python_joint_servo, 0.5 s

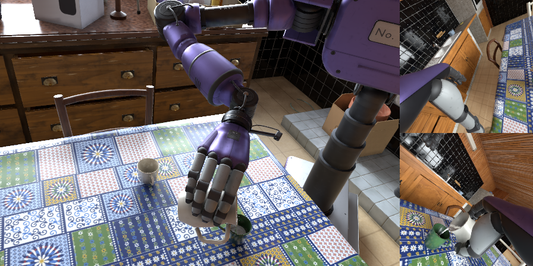R joints 63 70 -82 129 -9 -55 86, 781 -401 868, 58 -2 -81, 81 11 58, 86, tips 27 24 218, 37 132 219, 7 141 219, -22 141 212, -48 136 191. L joints 71 3 -46 100 25 -117 53, 780 -8 1053, 0 0 -100, -100 0 0, 168, tips 26 18 216, 37 -182 218, 7 -183 219, -22 -184 213, -49 -181 180. Torso joints 395. Camera 1336 -330 1546, -76 -21 -61, -36 93 13
right.servo_j([1.099, 1.224, -1.435, 2.246, -0.152, -0.965, 1.505])
right.gripper.move(0.086)
right.move_thumb(0.027, 0.024, 0.218)
right.move_index(0.037, 0.132, 0.219)
right.move_middle(0.007, 0.141, 0.219)
right.move_ring(-0.022, 0.141, 0.212)
right.move_little(-0.048, 0.136, 0.191)
left.servo_j([1.236, 0.044, -0.798, 1.742, 0.429, -2.041, 0.926])
left.gripper.move(0.168)
left.move_thumb(0.026, 0.018, 0.216)
left.move_index(0.037, -0.182, 0.218)
left.move_middle(0.007, -0.183, 0.219)
left.move_ring(-0.022, -0.184, 0.213)
left.move_little(-0.049, -0.181, 0.180)
torso.move(0.395)

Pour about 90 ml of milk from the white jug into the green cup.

right.servo_j([1.101, 1.224, -1.435, 2.250, -0.150, -0.971, 1.497])
right.gripper.move(0.072)
right.move_thumb(0.024, 0.057, 0.213)
right.move_index(0.036, 0.117, 0.217)
right.move_middle(0.008, 0.130, 0.216)
right.move_ring(-0.021, 0.138, 0.213)
right.move_little(-0.048, 0.135, 0.191)
left.servo_j([1.235, 0.044, -0.798, 1.744, 0.429, -2.042, 0.926])
